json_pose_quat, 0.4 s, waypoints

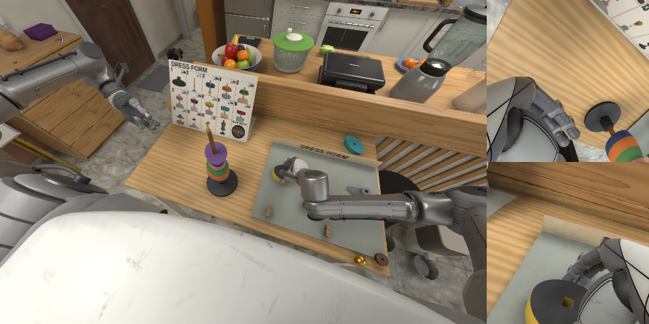R 480 -44 28, 4 34 -94, 99 -12 0, 71, tips 11 6 134, 25 92 136, 6 93 135, -11 43 71. L 426 469 226, -31 -95 -7, -2 -7 100, 27, tips 14 -23 134, 25 -66 137, 7 -67 137, -11 -43 72. Base. Camera 119 23 656, 49 16 -86, 31 -95 0
{"right": {"position": [0.480, -0.044, 0.028], "rotation": [0.114, -0.738, -0.653, -0.130], "gripper": 0.071, "thumb": [0.011, 0.006, 0.134], "index": [0.025, 0.092, 0.136], "middle": [0.006, 0.093, 0.135], "ring": [-0.011, 0.043, 0.071]}, "left": {"position": [0.426, 0.469, 0.226], "rotation": [0.672, 0.724, -0.114, -0.106], "gripper": 0.027, "thumb": [0.014, -0.023, 0.134], "index": [0.025, -0.066, 0.137], "middle": [0.007, -0.067, 0.137], "ring": [-0.011, -0.043, 0.072]}, "base": [0.000, 0.000, 0.000]}

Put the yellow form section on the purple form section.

{"right": {"position": [0.481, -0.044, 0.034], "rotation": [0.115, -0.738, -0.652, -0.130], "gripper": 0.055, "thumb": [0.013, 0.020, 0.134], "index": [0.025, 0.083, 0.135], "middle": [0.006, 0.085, 0.134], "ring": [-0.011, 0.043, 0.072]}, "left": {"position": [0.427, 0.469, 0.226], "middle": [0.007, -0.066, 0.137]}}
